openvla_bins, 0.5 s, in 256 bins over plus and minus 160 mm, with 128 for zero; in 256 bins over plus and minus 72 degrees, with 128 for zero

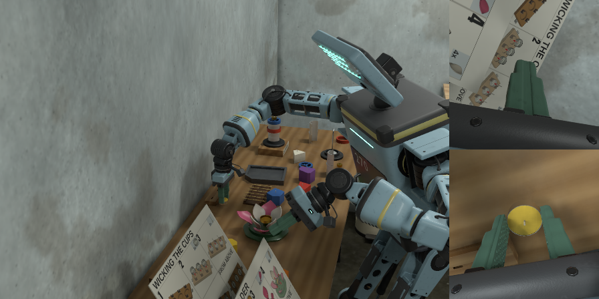R -3 191 2116, 2 92 39, -39 37 -85, 36. L 129 208 1394, -80 58 15, -58 -71 -40, 0. Base. Camera 1096, -2 -92 -40

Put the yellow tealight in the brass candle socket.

172 83 65 127 127 127 0 128 128 128 128 128 128 0 128 128 128
